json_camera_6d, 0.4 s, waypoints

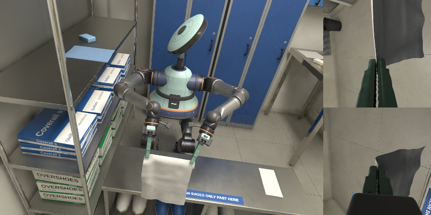R -66 225 1020, -13 98 -15, 0 15 99, 2. L 140 250 1010, -46 88 -13, 0 15 99, 3. Camera 1541, 9 -81 -58
{"right": {"position": [-0.066, 0.225, 1.020], "rotation": [-0.992, -0.127, 0.016, -0.003, 0.151, 0.988], "gripper": 0.002}, "left": {"position": [0.140, 0.250, 1.010], "rotation": [-0.890, -0.451, 0.066, -0.003, 0.150, 0.989], "gripper": 0.003}}

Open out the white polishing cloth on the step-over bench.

{"right": {"position": [-0.067, 0.230, 1.015], "rotation": [-0.992, -0.123, 0.018, -0.003, 0.161, 0.987], "gripper": 0.000}, "left": {"position": [0.140, 0.254, 1.005], "rotation": [-0.890, -0.451, 0.064, -0.010, 0.159, 0.987], "gripper": 0.006}}
